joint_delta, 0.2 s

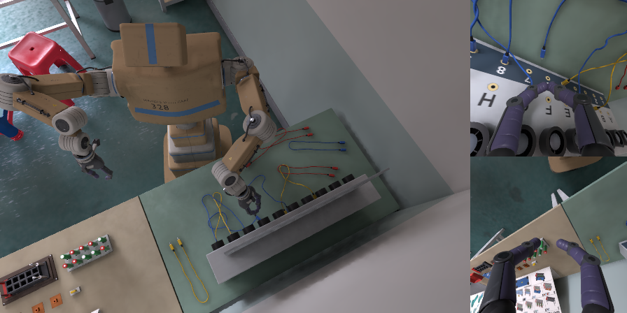R joints 148 39 -122 120 -75 28 90, 370 -299 1083, 20 -5 -98, 26 97 0, 25, tips 0 -21 146, 0 21 146. L joints 109 10 -123 73 -79 -2 116, 530 295 936, 28 41 -87, -82 57 0, 0, tips 0 5 146, 0 -8 147. Torso joints 483. Base. Camera 730 169 2144, -34 4 -94, 11 99 1

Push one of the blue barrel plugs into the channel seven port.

R502500500499499502499501t500499500 L444467476426519494517500t500476485i500534477 T499
